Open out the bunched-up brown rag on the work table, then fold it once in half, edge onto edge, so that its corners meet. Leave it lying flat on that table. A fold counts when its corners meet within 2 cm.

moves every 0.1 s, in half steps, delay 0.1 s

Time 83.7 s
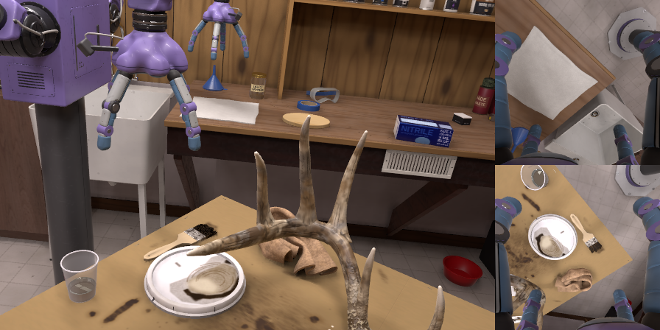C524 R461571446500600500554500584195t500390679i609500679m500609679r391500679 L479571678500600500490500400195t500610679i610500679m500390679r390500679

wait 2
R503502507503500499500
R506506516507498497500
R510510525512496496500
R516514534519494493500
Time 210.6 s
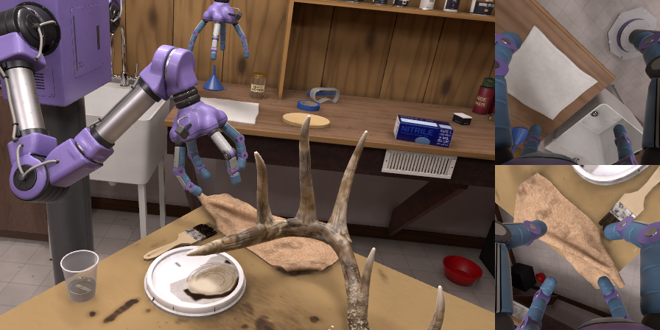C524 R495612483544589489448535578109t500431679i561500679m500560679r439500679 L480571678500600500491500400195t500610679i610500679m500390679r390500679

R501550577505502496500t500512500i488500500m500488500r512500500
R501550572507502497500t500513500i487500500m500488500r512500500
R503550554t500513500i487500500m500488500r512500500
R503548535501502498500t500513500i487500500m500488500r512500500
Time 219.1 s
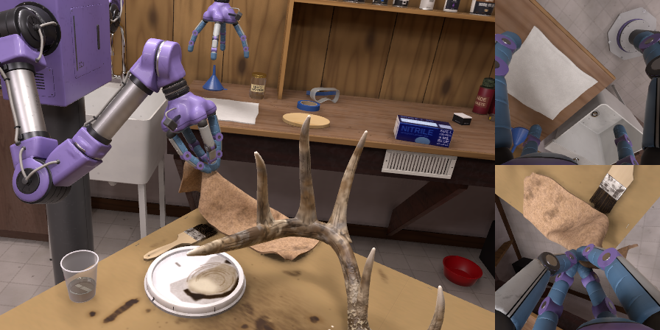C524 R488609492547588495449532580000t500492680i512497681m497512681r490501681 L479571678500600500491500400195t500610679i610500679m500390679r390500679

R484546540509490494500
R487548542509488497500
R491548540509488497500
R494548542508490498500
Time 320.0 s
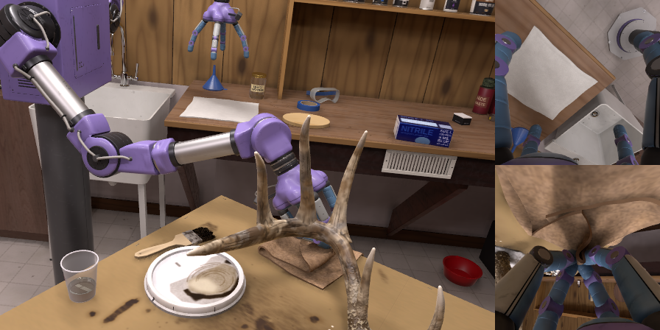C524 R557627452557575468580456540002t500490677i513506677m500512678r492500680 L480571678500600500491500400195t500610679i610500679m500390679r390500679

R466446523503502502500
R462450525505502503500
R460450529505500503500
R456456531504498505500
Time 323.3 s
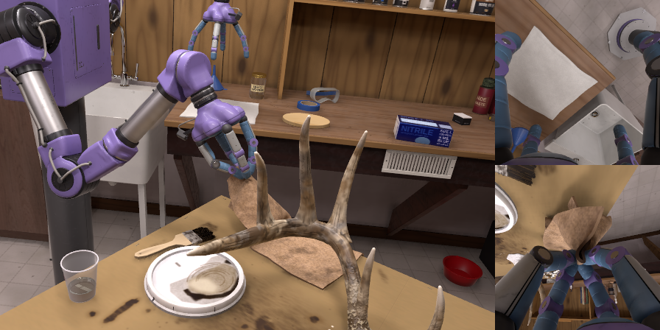C524 R507607484555581479580456541002t500490677i513506677m500512678r492500680 L480571678500600500491500400195t500610679i610500679m500390679r390500679

R453500517503494502500
R454504516505494503500
R457508515505494503500
R458508513505494503500
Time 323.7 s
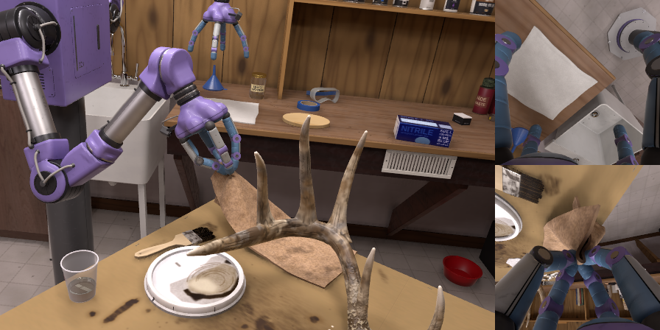C524 R497607487555581483579455543002t500490677i513506677m500512678r492500680 L479571678500600500491500400195t500610679i610500679m500390679r390500679

R458508513506494502500
R458508513506494502500
R461506513
R466504512503496502500
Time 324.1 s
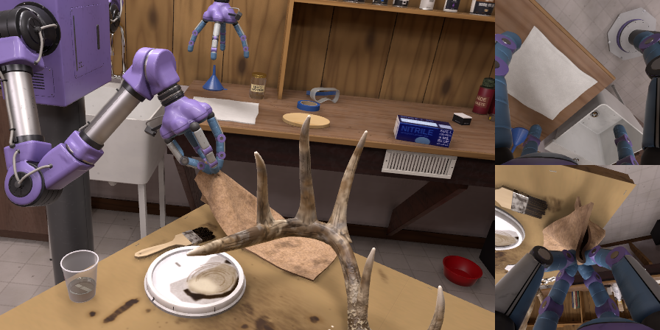C524 R488609490556582487577455544002t500490677i513506677m500512678r492500680 L479571678500600500491500400195t500610679i610500679m500390679r390500679

R478504508503496502500
hold
hold
hold
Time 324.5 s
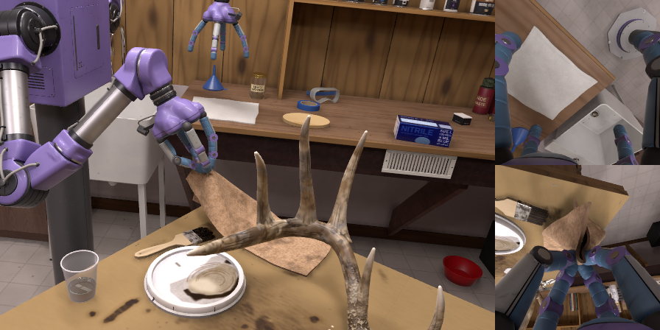C524 R485609491555583489577455545002t500490677i513506677m500512678r492500680 L480571678500600500491500400195t500610679i610500679m500390679r390500679

hold
hold
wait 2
R520496494500506500500
R542492487501510498500
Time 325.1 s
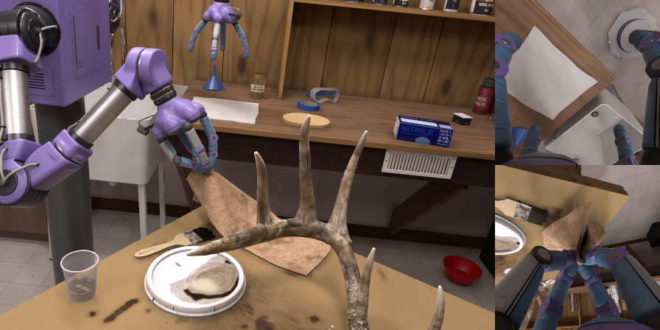C524 R486609491555583489577455545002t500490677i513506677m500512678r492500680 L479571677500600500490500400195t500610679i610500679m500390679r390500679

R557490485499514497500
R560490481498516499500
R561490482498516499500
R564494479499518497500
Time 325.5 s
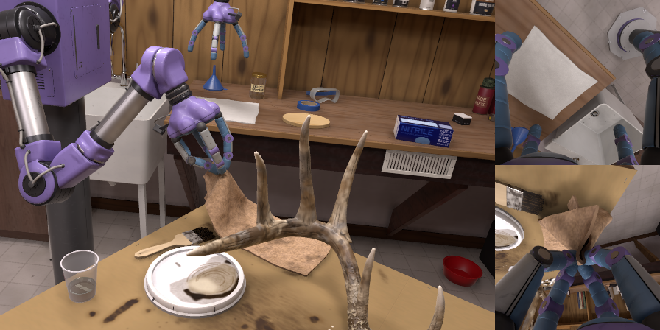C524 R498607487554583484581454536002t500490677i513506677m500512678r492500680 L479571678500600500490500400195t500610679i610500679m500390679r390500679

R564498475499518497500
R562502474498518499500
R562506471498516499500
R559510471497514498500
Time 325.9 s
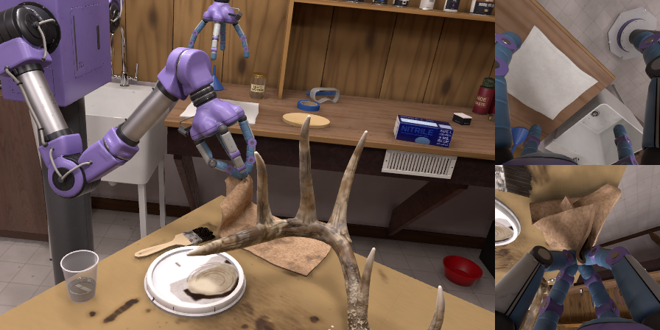C524 R511607482552583478585454526002t500490677i514506677m500512678r492500680 L480571678500600500491500400195t500610679i610500679m500390679r390500679

R557518470497512498500
R555524471499512497500
R552528472499510497500
R548530474499508497500
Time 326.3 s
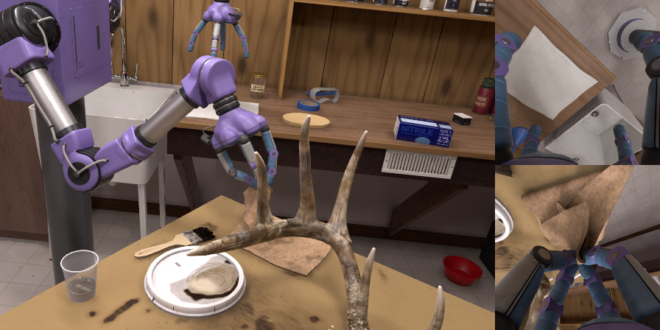C524 R523612475549583473587454519002t500490677i514505677m500512678r492500680 L479571678500600500491500400195t500610679i610500679m500390679r390500679

R544530476
R537534479498502499500
R532534480
R527534484
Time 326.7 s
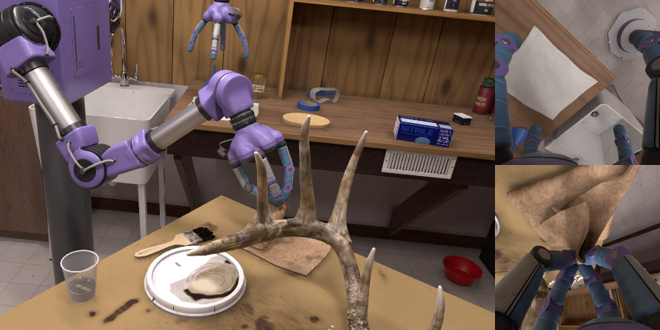C524 R532619470549583471587454516002t500490677i514505677m500512678r492500680 L479571678500600500491500400195t500610679i610500679m500390679r390500679

R524534485
R520530487
R513518492
hold
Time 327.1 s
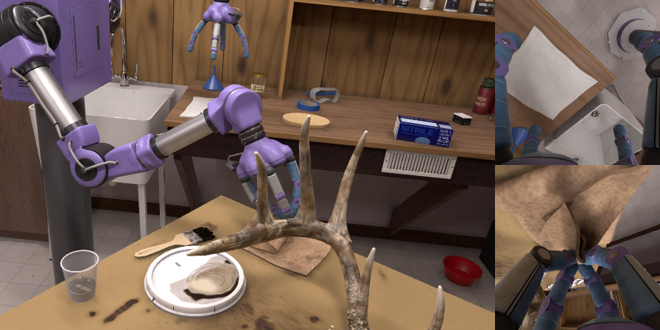C524 R537625467549582471587454516002t500490677i514505677m500512678r492500680 L480571678500600500491500400195t500610679i610500679m500390679r390500679

R500500500
hold
R502502501
R508512495
R514522490
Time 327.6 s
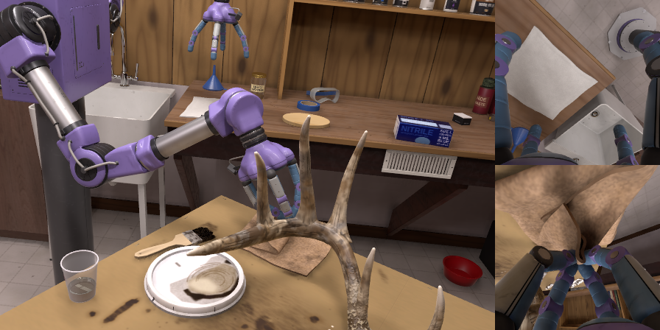C524 R537626467549582471587454517002t500490677i514505677m500512678r492500680 L479571678500600500491500400195t500610679i610500679m500390679r390500679

R516526486498500499500
R516526486497498501500
R514526490
R511524490498498499500
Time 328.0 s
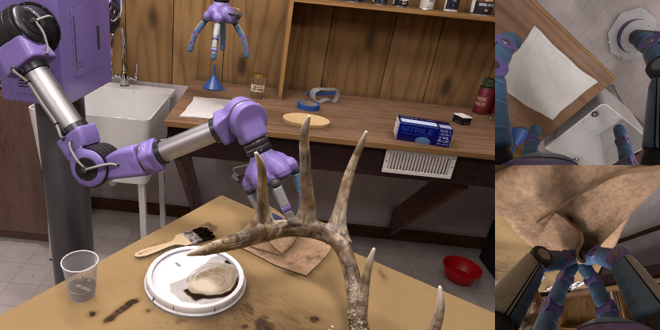C524 R541631465549582470587455518002t500490677i514505677m500512678r492500680 L479571678500600500491500400195t500610679i610500679m500390679r390500679

R509522494498498499500
R508520495
R507512497
hold
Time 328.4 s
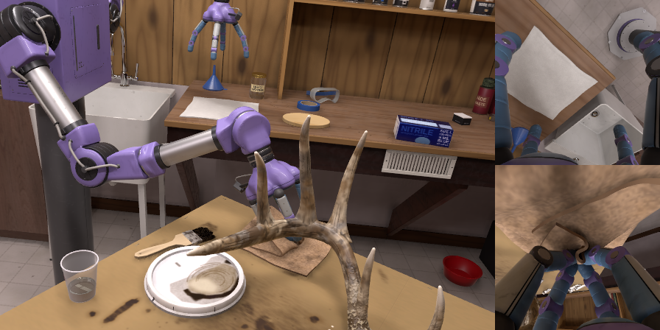C524 R543636463549582470587455519002t500490677i514505677m500512678r492500680 L480571678500600500491500400195t500610679i610500679m500390679r390500679

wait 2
R500500500t500519487i471496479m500469476r534500472
R500498500t500499496i493496492m500492490r507500491
R500496500t500480501i519496501m500523501r478500498
R500496500t500471503i529495502m500530501r469500500
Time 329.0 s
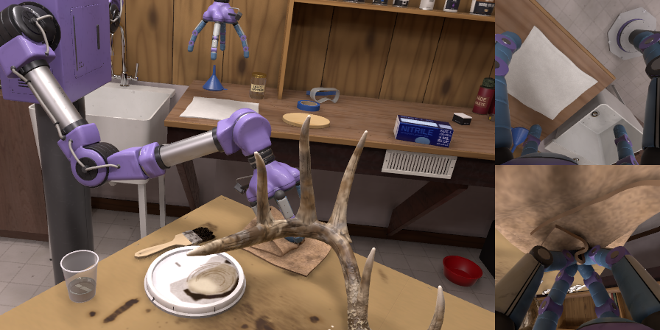C524 R543636463549582470587454519004t500488676i514505675m500512676r491499679 L479571678500600500491500400195t500610679i610500679m500390679r390500679

R500496500t500473502i532495504m500535503r466501501
R500496500t500476501i520498503m500519502
Rt500482500i507499501m500507501r490500500
R498498499t500486501
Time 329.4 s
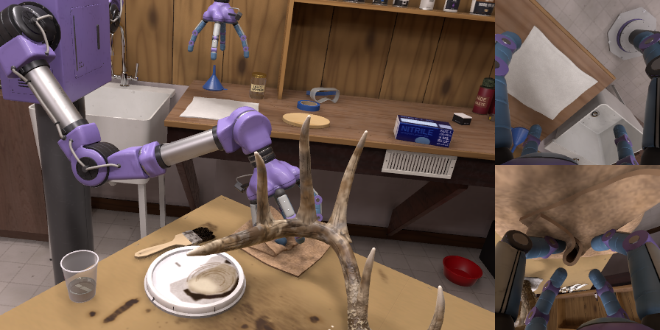C524 R543634463549582470587454519066t500458677i544500679m500544678r458500678 L479571678500600500491500400195t500610679i610500679m500390679r390500679

Rt500493501i499500500m500499500r501500500
Rt500508499i489500496m500489496r511500496
R500504500t500519495i476500490m500477490r524500490
Rt500527490i466500483m500466483r534500483
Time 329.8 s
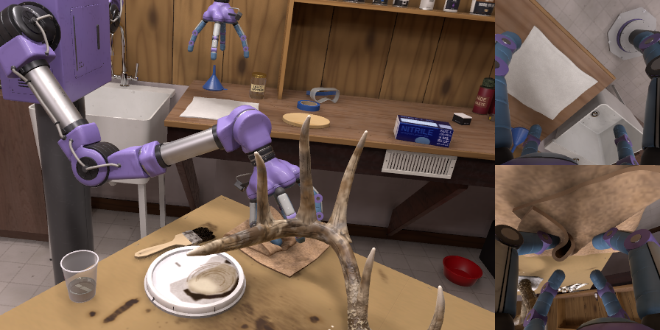C524 R542634463549582470587455519063t500456677i539500677m500539677r462500677 L479571678500600500491500400195t500610679i610500679m500390679r390500679

Rt500519492i476500488m500476488r524500488
Rt500488506i520500509m500519509r480500509
Rm500529514
R500494500t500481509i529500513m500529513r470500513
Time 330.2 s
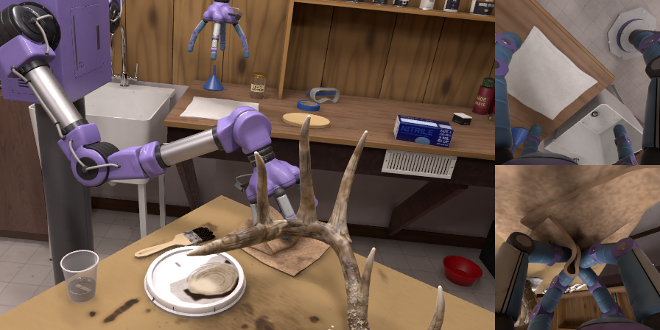C524 R543634463549582470587454519035t500468674i524500672m500524672r477500672 L479571678500600500491500400195t500610679i610500679m500390679r390500679

R497480501i512500504m500512504r488500504
R494462501i503500500m500503500
R492450505499498502500
R486446507500496504500t500501499
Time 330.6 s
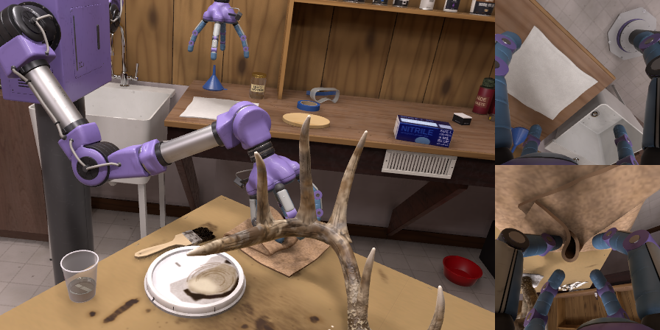C524 R542629463549582470587454519067t500456680i543500679m500543679r457500679 L479571678500600500491500400195t500610679i610500679m500390679r390500679

R467446510502492508500
R449450512503486514500
R438460515502482518500
R439470518502482518500
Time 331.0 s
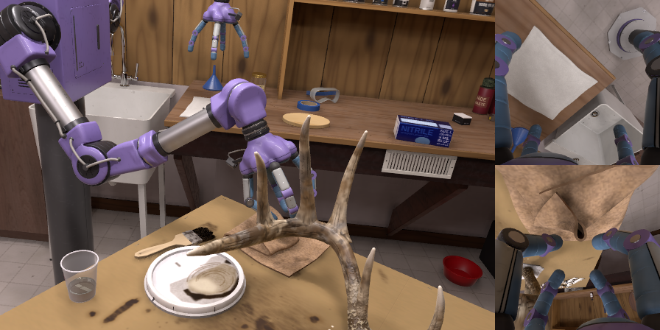C524 R533618466546585474588460526066t500457679i543500679m500542679r457500679 L479571678500600500491500400195t500610679i610500679m500390679r390500679

R448480514504486517500
R463486509503490514500
R483494504502494508500
R496498500
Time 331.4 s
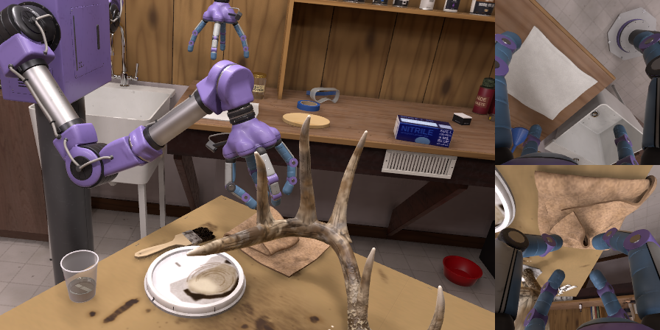C524 R524614469540589479589468534066t500457679i543500679m500542679r457500679 L479571678500600500491500400195t500610679i610500679m500390679r390500679

hold
hold
R502512497499504497500r502500499
R504524491496510495500t500504499i493500498m500493498r509500497
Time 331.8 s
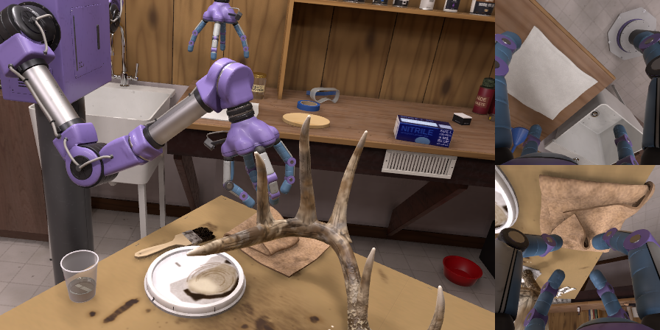C524 R524614469540590480589468534066t500457679i543500679m500542679r457500679 L479571678500600500491500400195t500610679i610500679m500390679r390500679

R505534489495514492500t500503500i497500500m500497500r503500499
R506536487494516491500t500505498i492500497m500492497r509500497
R507536485492518490500t500501501i501500501m500501501r498500501
R507536485492516490500t500504499i494500498m500494498r506500498
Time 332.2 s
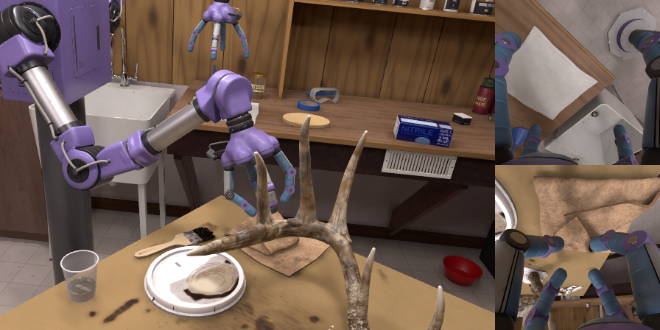C524 R525621466542587472590465525056t500461678i537500677m500537677r464500677 L479571678500600500491500400195t500610679i610500679m500390679r390500679

R505530489494514491500t500497501i504500502m500504502r496500502
R504524491495512492500t500499501i502500502
R503514495t500498501i504500502m500504502
hold
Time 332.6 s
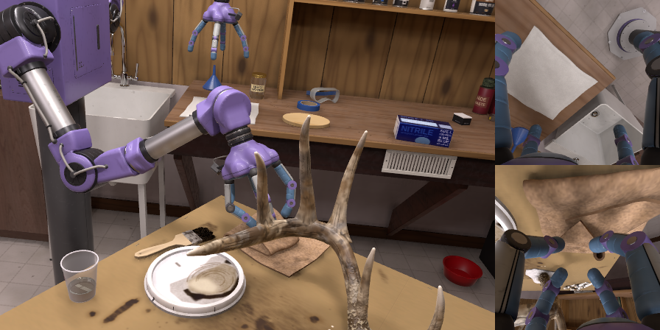C524 R526627463543583465590461518059t500460679i539500679m500539678r462500678 L479571678500600500491500400195t500610679i610500679m500390679r390500679

hold
hold
R501502503499504494500t500502499i496500499m500497499r503500499
R502506504498508489500t500510496i484500494m500485494r515500494
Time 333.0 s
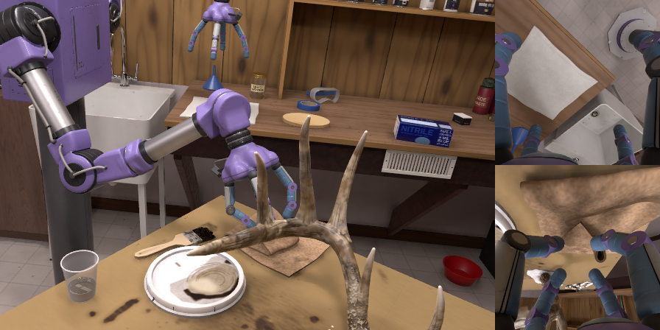C524 R526627463544582464590459517059t500461679i539500679m500539679r461500679 L480571678500600500491500400195t500610679i610500679m500390679r390500679

R503508507495510485500t500503500i496500499m500496499r504500499
R504508505495510485500t500510496i485500494m500485494r515500494
R506512506495510485500t500499502i505500503m500504503r495500503
R507514504495508485500t500504499i494500499m500495499r505500499
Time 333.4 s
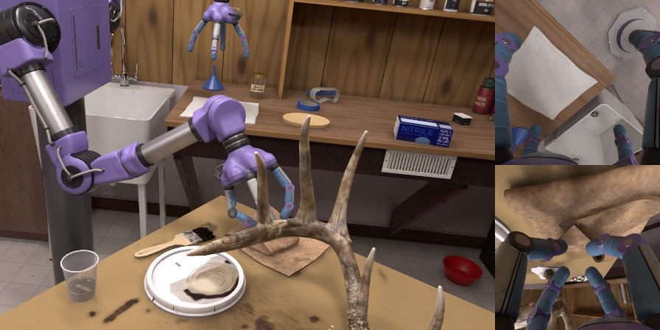C524 R527629464550576458586450512038t500469676i527500675m500527675r473500675 L479571678500600500491500400195t500610679i610500679m500390679r390500679

R506518502498506489500t500496503i508500504m500507504r492500504
R505520496
R506524494498500499500
R506520494498500499500
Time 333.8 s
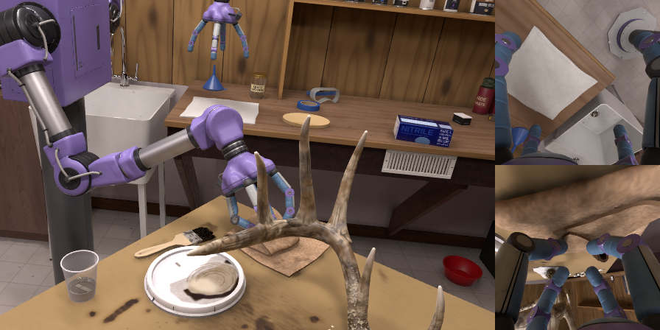C524 R529633464552573456584447510048t500466679i534500678m500533678r466500678 L479571678500600500491500400195t500610679i610500679m500390679r390500679

R504512498
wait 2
Rt500498500
Rt500498501
R501504498
R501506498
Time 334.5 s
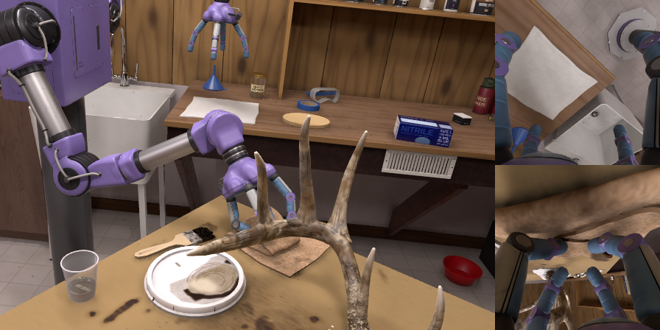C524 R529634463552573456584446510048t500466678i534500679m500534679r465500678 L479571678500600500491500400195t500610679i610500679m500390679r390500679

R503506499t500497501
Ri501501500
Rt500496502i502501501
R500504500
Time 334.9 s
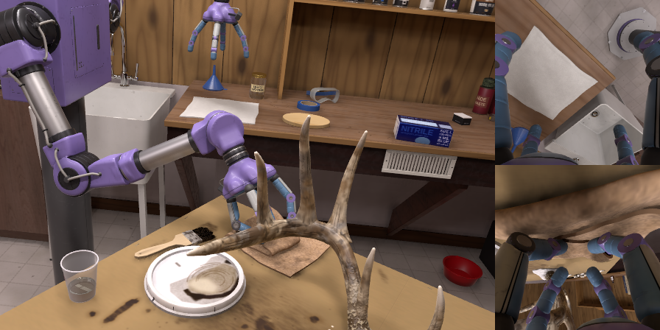C524 R529635464552573456584446510048t500466679i535501679m500534679r465500678 L479571678500600500491500400195t500610679i610500679m500390679r390500679

Rt500502501i497500500m500496500r504500500
R500506500t500504500i495500500
R499508502t500504500m500495500
Rt500504500i495499500m500495500r504500500
R499506502t500503501i495499500m500495500r504500500
R499506502t500503501i495499500m500495500r504500500
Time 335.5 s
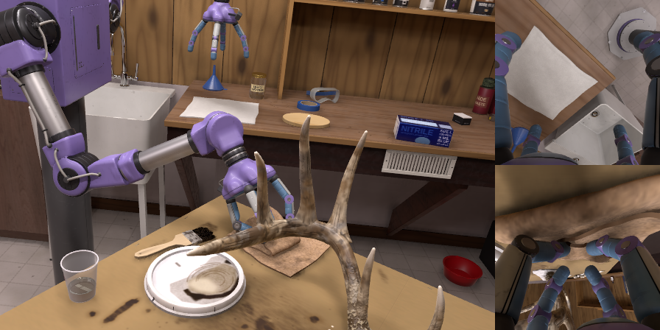C524 R529635464552573456584446510036t500473678i529501679m500529679r470500679 L479571678500600500491500400195t500610679i610500679m500390679r390500679

R498506503t500503501i495499500m500495500r504500500
Rt500503501i495499500m500495500r504500500
R497506501t500504501i495499500m500495500r504500500
R497506501t500504500i494499500m500495500r505500500
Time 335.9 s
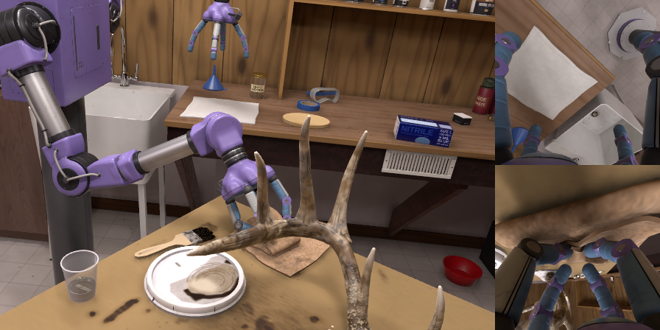C524 R529636464552573456584446510025t500478679i524501679m500523679r474500679 L479571678500600500491500400195t500610679i610500679m500390679r390500679

R498506503t500505500i494499500m500495500r505500500
R498506503t500505500i493498499m500495500r505500500
R499508502i493498499m500494500r505500500
R497508501t500505500i492498499m500494500r505500500
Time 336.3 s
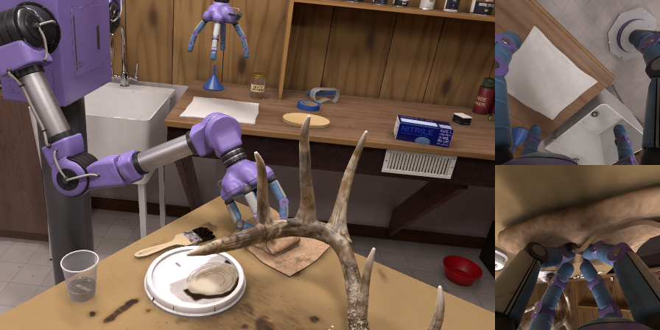C524 R528637465552573456584446510014t500484679i520503680m500518679r480500679 L479571678500600500491500400195t500610679i610500679m500390679r390500679

R498506503t500505500i495497499m500494500r505500500
R498506503t500505500i497497498m500494499r505500500
R499508502t500506500i498496498m500493500r506500500
Rt500503499m500493499r506500499
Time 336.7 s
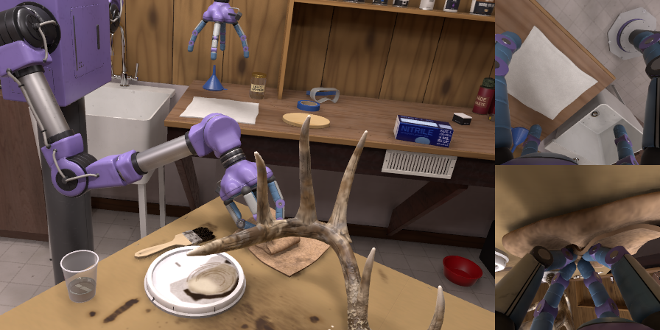C524 R528637465553573456584446510004t500488680i519505680m500512680r485500679 L479571678500600500491500400195t500610679i610500679m500390679r390500679

Rt500501499m500492501r507500499
Rm500490499r507500499
Rr507500499
Rr509500500
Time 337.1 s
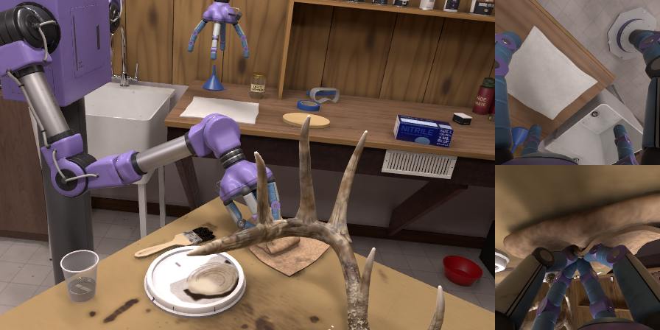C524 R528637465553572456583446510000t500488680i519505680m501508683r488499681 L479571678500600500491500400195t500610679i610500679m500390679r390500679

R500504500r510501499
R502496497t500507496i490495495m499488494r514501493
R504484493t500517490i475495485m498472483r528501479
R505478492t500526482i463496474m498458470r540501466
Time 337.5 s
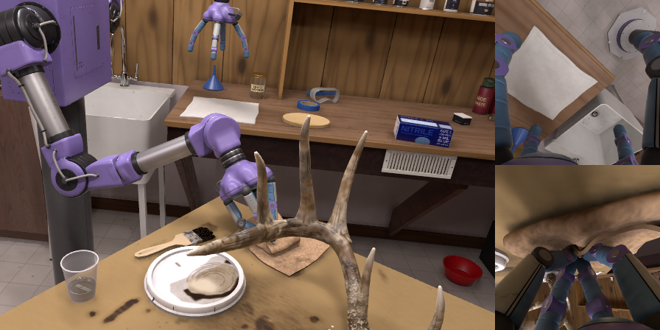C524 R528636465553573456584446510000t500488680i518503680m503506682r490499683 L479571678500600500491500400195t500610679i610500679m500390679r390500679

R505476492t500528480i462497471m497455466r542501463
R503484495t500527481i463497472r542501465
Rr541501466
hold
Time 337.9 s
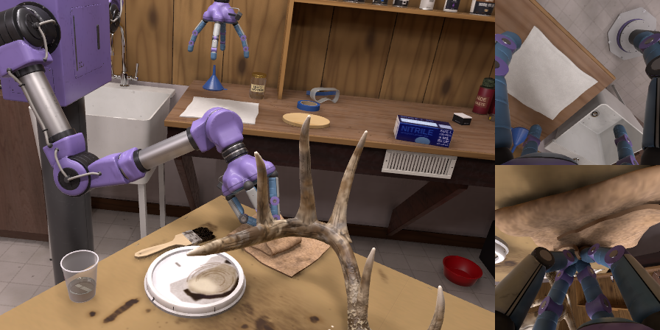C524 R529633464552573456584446510000t500490678i515503678m502504681r490499681 L480571678500600500491500400195t500610679i610500679m500390679r390500679

hold
R505492492496504502500
R510484480492508505500
R514480471491512503500
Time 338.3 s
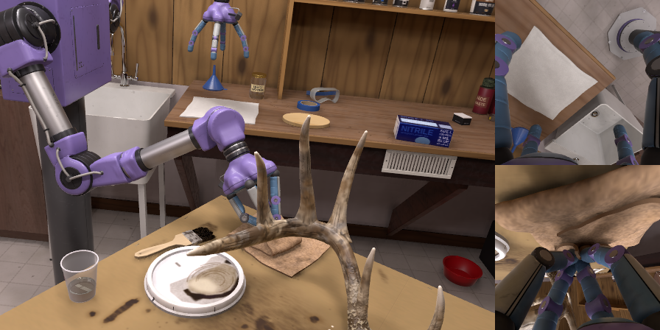C524 R530631462550572452585448510000t500490678i515503678m502504681r490499681 L479571678500600500491500400195t500610679i610500679m500390679r390500679

R515484467491514503500
R512494463492514502500
R513502458493514500500
R512510455494514498500
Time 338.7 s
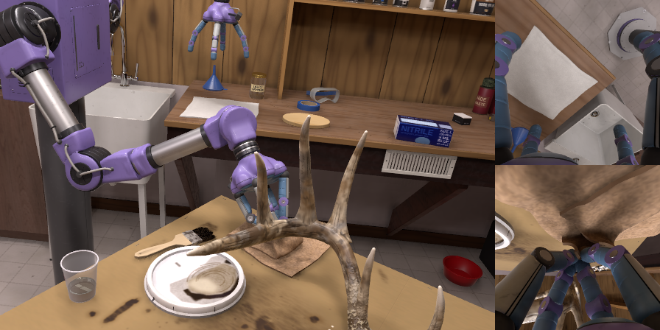C524 R533629453544570444586449504000t500490678i515503678m502504681r490499681 L479571678500600500491500400195t500610679i610500679m500390679r390500679

R511514457497514498500
R511516462497510498500
R507516467497506498500
R506518473
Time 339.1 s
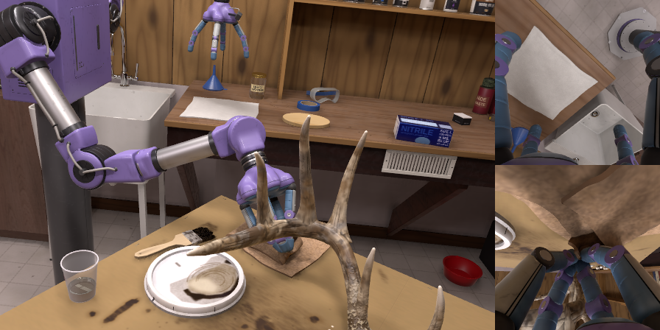C524 R535632445540568439586448498000t500490678i515503678m502504681r490499681 L479571678500600500491500400195t500610679i610500679m500390679r390500679

R506518476
R507516478
R505516482
R502510489
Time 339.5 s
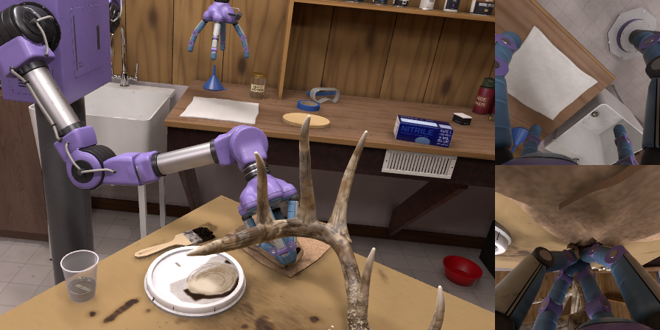C524 R536636440540568438586448498000t500490678i515503678m502504681r490499681 L479571678500600500491500400195t500610679i610500679m500390679r390500679

hold
hold
R497502498
R493504493
R491504492
